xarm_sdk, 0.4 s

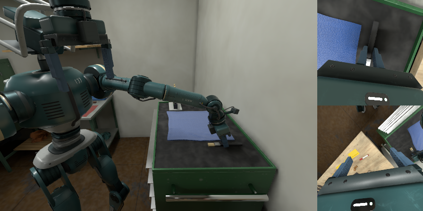R 411 -67 1344, 0 0 -100, 0 100 0, 110. L 684 335 977, 30 17 -94, 49 -87 0, 17. Base. Camera 726 -264 1415, -50 77 -40, 85 52 -5
right.set_servo_cartesian([410.8, -67.1, 1344.0, 180.0, 0.0, -180.0])
right.set_gripper_position(850)
left.set_servo_cartesian([684.2, 335.1, 977.1, -179.9, -20.4, 29.6])
left.set_gripper_position(132)
base.move(0.0, 0.0, 0.0)

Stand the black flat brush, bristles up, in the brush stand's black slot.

right.set_servo_cartesian([410.8, -67.0, 1344.0, 180.0, 0.0, -180.0])
left.set_servo_cartesian([684.2, 335.2, 983.2, -179.9, -20.4, 29.6])
left.set_gripper_position(0)
